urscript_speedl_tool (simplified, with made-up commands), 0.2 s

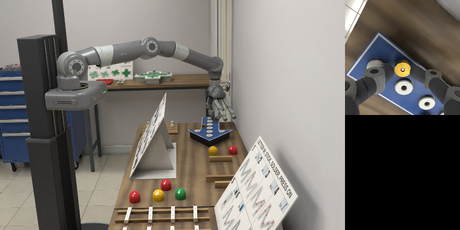R 220 627 2131, 1 100 -2, 53 -2 -85, 23, tips 0 -25 175, 30 124 157, 0 21 178, -30 124 158. Base. Camera 700, -1 28 96, 100 3 0

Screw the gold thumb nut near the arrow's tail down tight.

speedl(in_tool([0.000, 0.000, 0.000, 0.00, -0.04, 1.61]), a=5)
rq_move(247)
set_thumb([0.000, 0.007, 0.000])
set_index([0.000, -0.023, 0.017])
set_middle([0.000, -0.007, -0.003])
set_ring([0.000, -0.017, 0.012])
set_base([0.000, 0.000, 0.00])
